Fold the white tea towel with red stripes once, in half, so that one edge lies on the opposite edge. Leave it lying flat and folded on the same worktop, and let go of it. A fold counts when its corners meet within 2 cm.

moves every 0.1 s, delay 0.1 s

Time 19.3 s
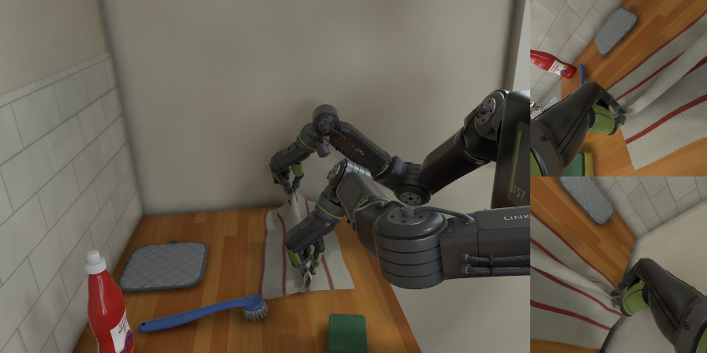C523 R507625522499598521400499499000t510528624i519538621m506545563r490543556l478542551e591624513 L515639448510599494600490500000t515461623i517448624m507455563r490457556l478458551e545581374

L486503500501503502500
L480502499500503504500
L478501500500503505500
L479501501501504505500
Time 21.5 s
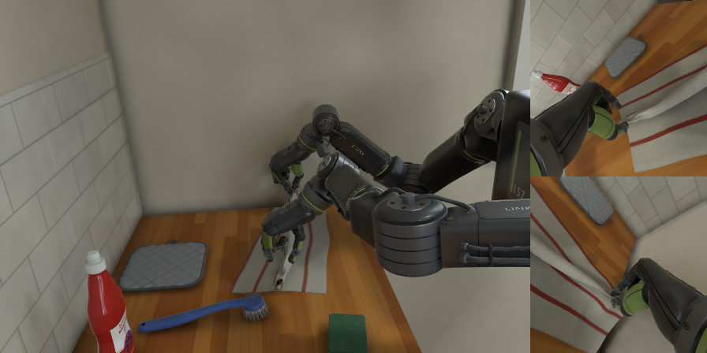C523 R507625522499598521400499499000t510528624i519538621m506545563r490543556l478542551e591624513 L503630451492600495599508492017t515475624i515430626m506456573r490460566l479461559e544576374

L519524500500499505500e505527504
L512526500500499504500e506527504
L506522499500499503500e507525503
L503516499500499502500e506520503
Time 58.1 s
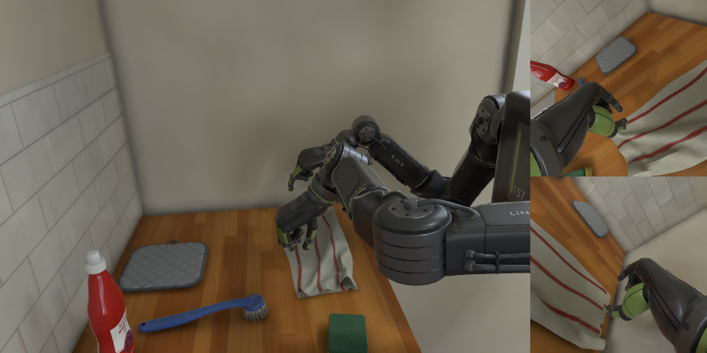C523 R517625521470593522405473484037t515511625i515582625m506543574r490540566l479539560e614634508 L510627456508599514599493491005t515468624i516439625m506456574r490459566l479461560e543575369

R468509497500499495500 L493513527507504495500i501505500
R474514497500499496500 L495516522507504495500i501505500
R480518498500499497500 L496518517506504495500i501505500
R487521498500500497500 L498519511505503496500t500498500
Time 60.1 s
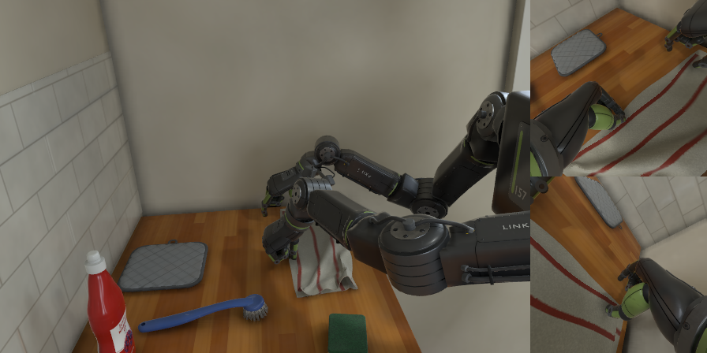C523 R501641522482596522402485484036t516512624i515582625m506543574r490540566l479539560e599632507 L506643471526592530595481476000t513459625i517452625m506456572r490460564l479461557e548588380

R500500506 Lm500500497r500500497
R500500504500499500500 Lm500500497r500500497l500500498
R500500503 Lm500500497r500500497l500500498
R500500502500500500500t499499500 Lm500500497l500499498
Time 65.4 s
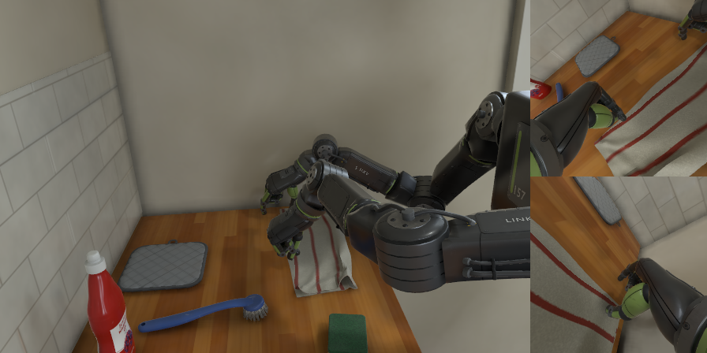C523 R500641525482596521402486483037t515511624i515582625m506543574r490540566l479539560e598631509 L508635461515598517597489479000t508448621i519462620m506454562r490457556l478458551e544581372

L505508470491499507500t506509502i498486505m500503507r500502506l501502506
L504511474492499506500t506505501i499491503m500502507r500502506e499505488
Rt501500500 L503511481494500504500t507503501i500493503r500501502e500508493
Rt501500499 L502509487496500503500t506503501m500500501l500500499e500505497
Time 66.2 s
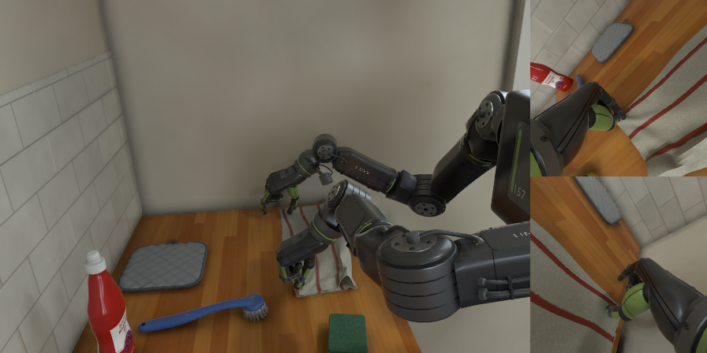C523 R500641525483596521402486483037t515511624i515582625m506543574r490540566l479539560e599630509 L509642441501600499598499481000t508451621i519459622m506456569r490459561l479460555e543583361

L499501489t508476490i504519488m500500498r500499498l500499498
L499502493m500500497r500500497
L500502496t509477489i504516490m500500497r500499497l501499498
L501502498m500500497r500499497l500499498
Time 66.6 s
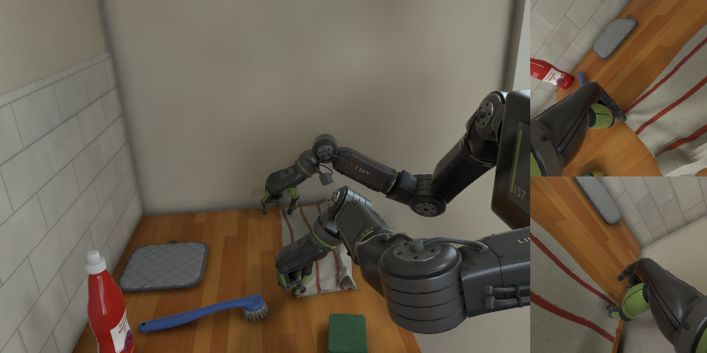C523 R500641525482596521402486483037t515511624i515582625m506543574r490540566l479539560e599630509 L508643438502600500598498481000t508448621i519463619m506454568r490459559l478459554e542583357

Lt510478490m500500497l500499498
L501499499t509485494i502509495m500500497r499499498
L501493499500499501500t508493498i500502499l500499499
Rt500500501 L502486498500499502500t508493498l500500499
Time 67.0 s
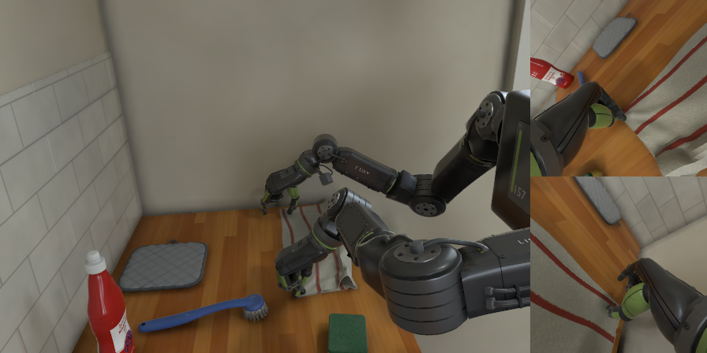C523 R500641525482596521402486483037t515511624i515582625m506543574r490540566l479539560e599630509 L509643437502600499598498481000t508448621i519461621m506453566r490457556l478458551e543583357

L505478495500498504500
L509472490499497505500t507490497i499505497
Rt501500500 L513469485499496506500t506500500i498498500m500501500r500501502l500501501
L516472482499496506500t505515503i497485504m500501503r500501504l501502505
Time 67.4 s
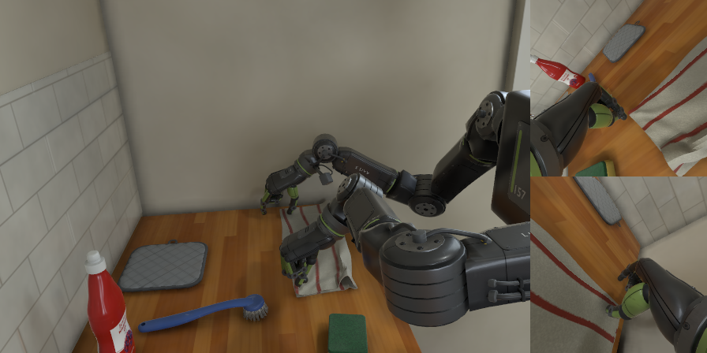C523 R500641525483596521402486483037t515511625i515582625m506543574r490540566l479539560e599630509 L511633434495600498599504485000t510448622i520460621m506453565r489457556l478458551e542579355

L518477480499496506500t504524502i496470504m500504506r501503507l501501506
L517482480499496505500t504528503i497473505m500502505r500502507l501502507
L514487484499497503500i497478503m500501505r500501505
L509492489499498502500t503511500i498491500m500500503
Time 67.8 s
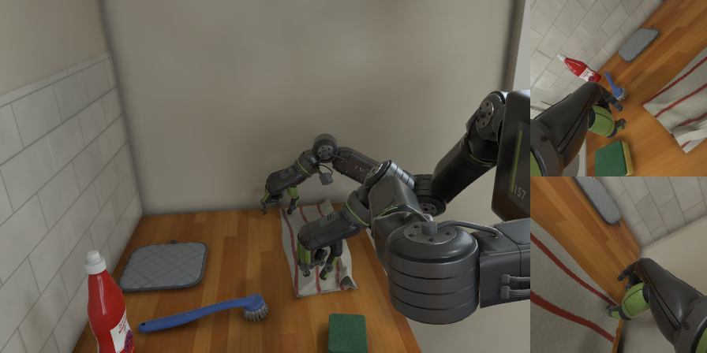C523 R500641525483596521402486483036t515511625i515582625m506543574r490540566l479539560e599630509 L517625427487599497599512490006t512468624i517437625m506456571r490460563l478460557e541573349

L505496494m500500502r500500502
Li499496500m500500501
hold
hold
L504500505500501501500
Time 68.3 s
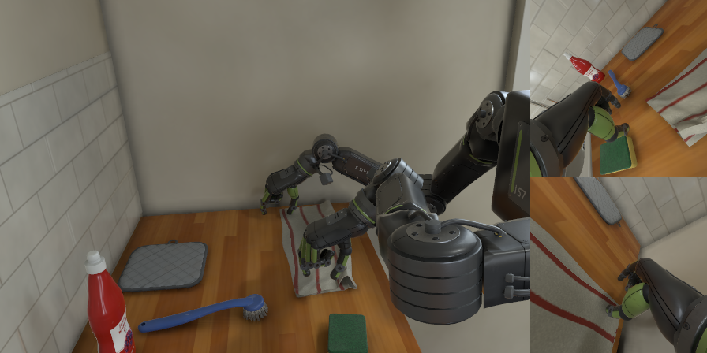C523 R500641525483596521402486483037t515511625i515582625m506543574r490540566l479539560e599630509 L519623424486599496599514492022t515479624i515428625m506456574r490460566l479461559e541572348

L506501512
L509504521500501502500
Rt502500500 L512507528501501503500e501510530
L514511532501501503500e503513535
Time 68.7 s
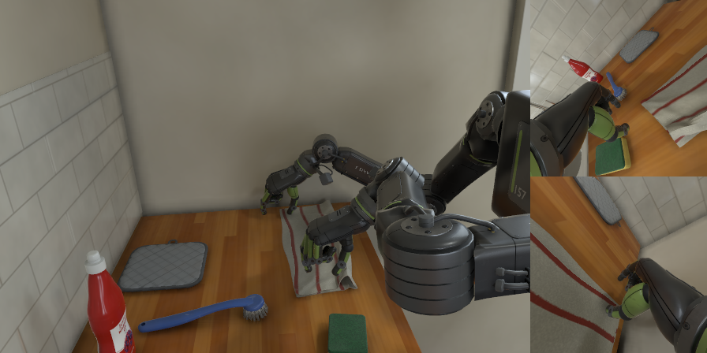C523 R500641525483596521402486483037t515511625i515582625m506543574r490540566l479539560e599630509 L521624430484599496598515491022t515479624i515427625m506456574r490460566l479461559e541572354

L513515530500501503500e505519532
L511519523500502503500e507527524
L509522515501502503500e507526516
L508520506e506522508
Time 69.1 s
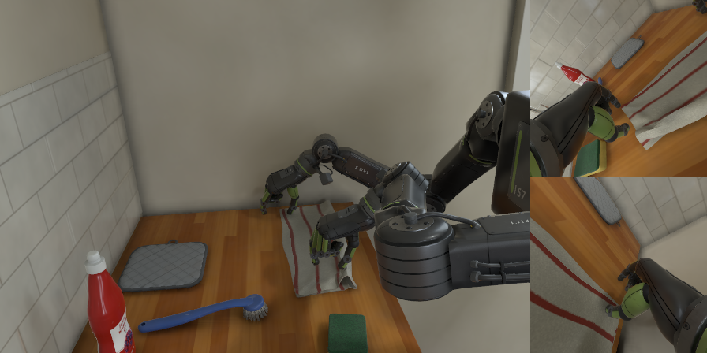C523 R500641525483596521402486483036t516512624i515582625m506543574r490540566l479539560e599630509 L526631443480598496597519489022t515479624i515427625m506456574r490460566l479461559e543581367

L509516501e506523503
Rt501499500 L509513499e505518502
L508512499e504512502
L506510499e504510502
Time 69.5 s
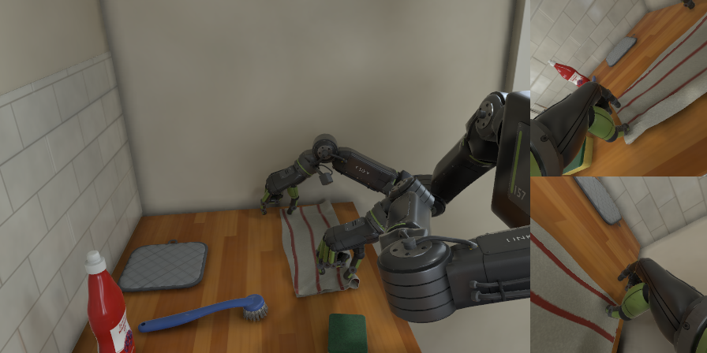C523 R500641525483596521402486483037t515511624i515582625m506543574r490540566l479539560e599630509 L529639445478598497597521488022t515479624i515427625m506456574r490460566l479461559e545590368

L504507499e504510501
Rt501500500 Le502506500
hold
hold
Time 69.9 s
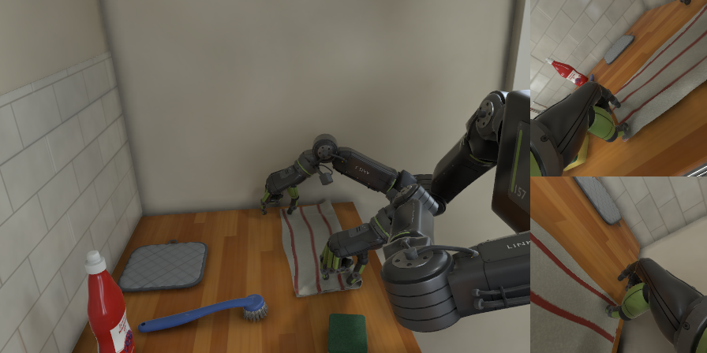C523 R500641525482596521402486483037t515511624i515582625m506543574r490540566l479539560e599630509 L531641445478598498597521488020t514477624i515427625m506456574r490460566l479461559e546593368

Lt501503501
R501499499 Lt501509501i500495500
R501495499 L500496499t501511501
R502489499500500502500 L501491498500501500500t501512501
R504479499501500503500t500499500 L501481496501502501500t501509501
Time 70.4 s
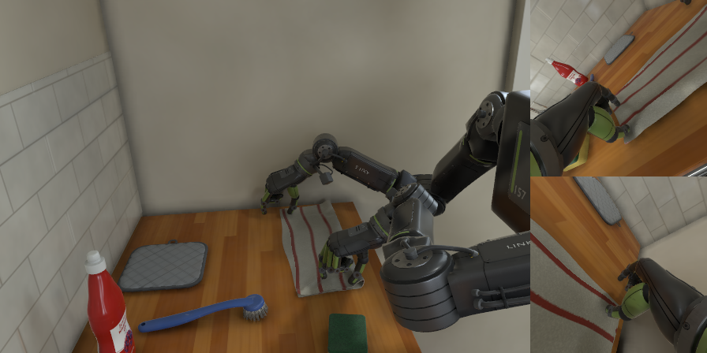C523 R500641525483596521402486483037t515511624i515582625m506543574r490540566l479539560e599630509 L530641445479598497597521488026t515481624i515423625m506456574r490460566l479461559e546593368

R508472498501500503500t499500500 L501473493502502501500t500501500
R515466496501500504500 L500468487502503501500t500496499
R522464494501500505500 L499466481502504501500
R529466492501500505500 L499468476502504500500e491468473
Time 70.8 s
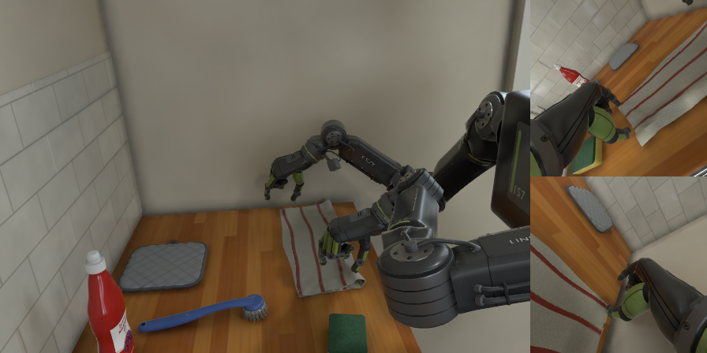C523 R505629524477595522403480483037t515511624i515582625m506543574r490540566l479539560e600629511 L530629441477597501596523484031t516486624i515422625m506456574r490460566l479461559e544587364

R534470491501500504500 L499471473501503500500t499499500e492460472
R537474491501500504500 L499477472501503501500e496469470
R539478491501500505500e518509492 L499482474501503501500e500484470
R537484491500500504500e512514483 L500488481501502500500e501493478
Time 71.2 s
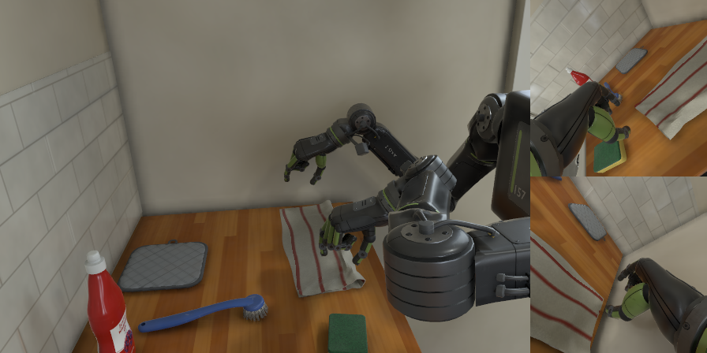C523 R517617521471593524405474483037t515511624i515582625m506543574r490540566l479539560e608630512 L530619431476597504595524480030t515484624i515422625m506456574r490460566l479461559e541574351

R532488492501500503500 L500492487
R524491494501500502500 L500496493
R516495496500500501500
R508497498
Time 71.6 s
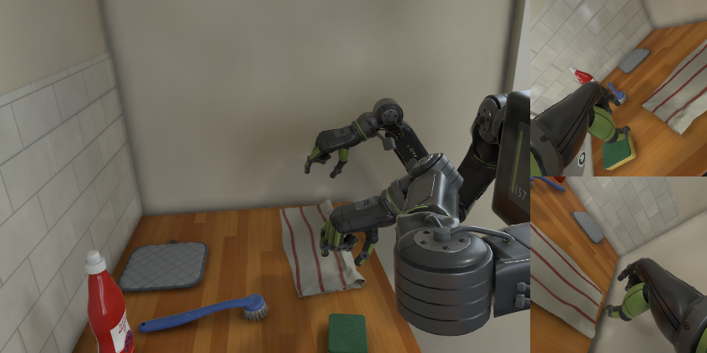C523 R531612518465590525407469482037t515511624i515582625m506543574r490540566l479539560e614635507 L529615425476597505595524479030t515484624i515422625m506456574r490460566l479461559e542572344

R503498499
hold
hold
hold
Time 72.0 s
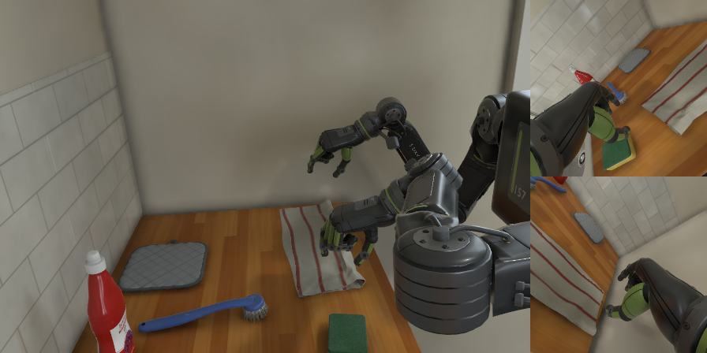C523 R532611518465591524407469482037t515511624i515582625m506543574r490540566l479539560e615635507 L529615426476597505595524479030t515484624i515422625m506456574r490460566l479461559e542572344

hold
R501499499
hold
hold
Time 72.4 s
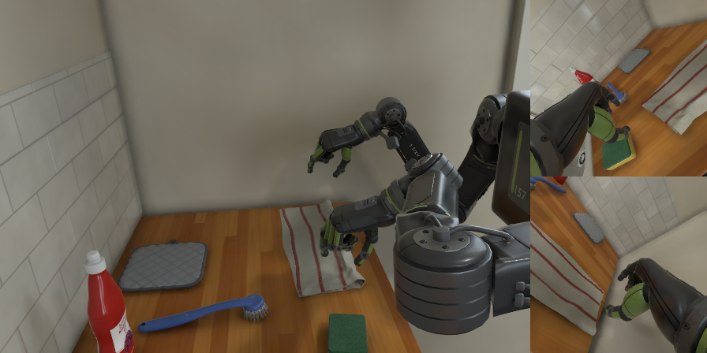C523 R532611518465591524407469482037t515511624i515582625m506543574r490540566l479539560e614635507 L529615426476597505595524479030t515484624i515422625m506456574r490460566l479461559e542572344

hold
hold
hold
hold
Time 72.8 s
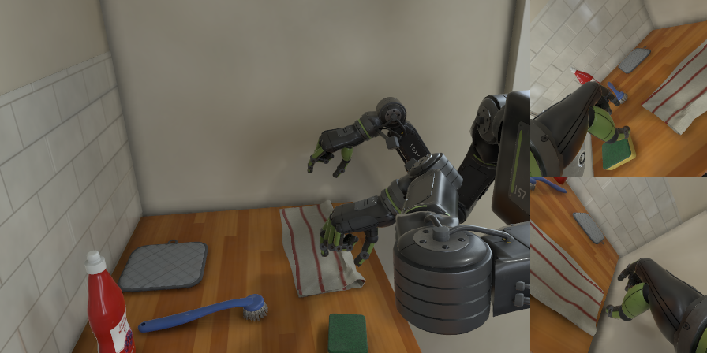C523 R532611518465591524407469482037t515511624i515582625m506543574r490540566l479539560e614635507 L529615426476597505595524479030t515484624i515422625m506456574r490460566l479461559e542572344

done
